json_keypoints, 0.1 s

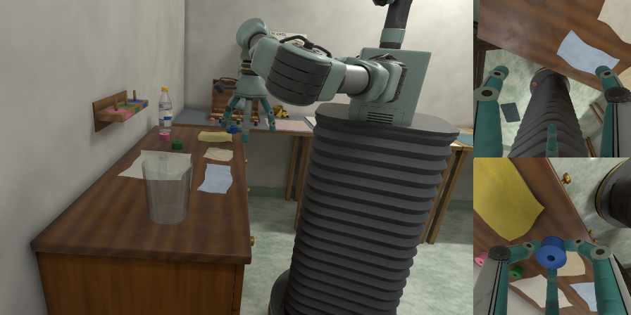R 558 -80 241, 20 6 -98, -71 70 -10, 41, tips 0 -29 145, 25 14 146, -25 15 146. L 364 319 355, 0 0 -100, 97 -26 0, 142, tips 0 82 147, 71 -41 147, -71 -41 147. Base. Camera 127 1073 565, 31 -88 -35, -93 -35 7
{"right": {"points": [534.4, -86.9, 358.9, 579.7, -101.5, 244.6, 535.9, -58.8, 238.3], "thumb": [0.0, -28.7, 145.2], "index": [25.0, 14.0, 145.6], "middle": [-24.9, 14.5, 145.5]}, "left": {"points": [364.7, 318.8, 475.2, 442.4, 298.0, 354.8, 285.8, 339.8, 355.6], "thumb": [0.0, 82.0, 146.6], "index": [71.1, -41.0, 146.5], "middle": [-71.1, -41.1, 146.5]}, "base": [0.0, 0.0, 0.000]}

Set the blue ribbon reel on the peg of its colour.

{"right": {"points": [523.8, -114.5, 381.7, 563.2, -126.1, 266.5, 531.7, -92.0, 261.7], "thumb": [0.0, -15.3, 140.1], "index": [7.0, 3.9, 137.4], "middle": [-7.3, 4.1, 137.6]}, "left": {"points": [364.4, 318.9, 475.3, 442.2, 298.1, 355.0, 285.6, 339.9, 355.7]}}
